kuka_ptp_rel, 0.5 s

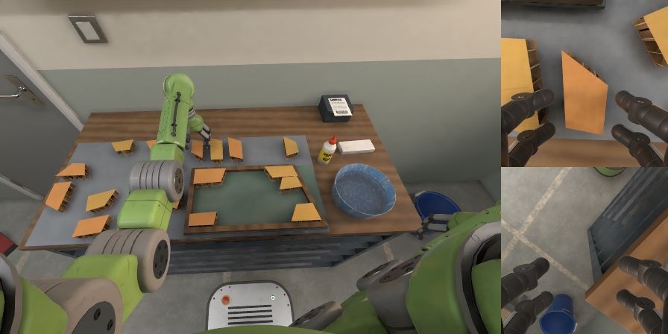R joints 66 -35 96 53 117 151 10, 229 -528 109, 0 0 -100, 75 66 0, 64, tips 18 -40 147, 18 40 147, -18 40 147, -18 -40 146. L joints -1 36 32 33 44 -126 -43, 657 186 62, 0 0 -100, -2 100 0, 55, tips 18 36 146, 18 -36 146, -18 -37 147, -18 36 146. Torso joints 751. Base. Head -3 56. Camera 104 -4 705, 55 -2 -83, -5 -100 0

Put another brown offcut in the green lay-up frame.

R: GRIP(64.0)
L: PTP_REL {A1 -0.06, A2 0.14, A3 -2.22, A4 0.20, A5 -1.79, A6 2.98, A7 -1.73}
L: GRIP(48.0)
L: SET_thumb({thumb_x 0.0, thumb_y -3.9, thumb_z 0.0})
L: SET_index({index_x 0.0, index_y 5.7, index_z -0.3})
L: SET_middle({middle_x 0.0, middle_y 6.1, middle_z -0.1})
L: SET_ring({ring_x 0.0, ring_y -5.6, ring_z -0.5})
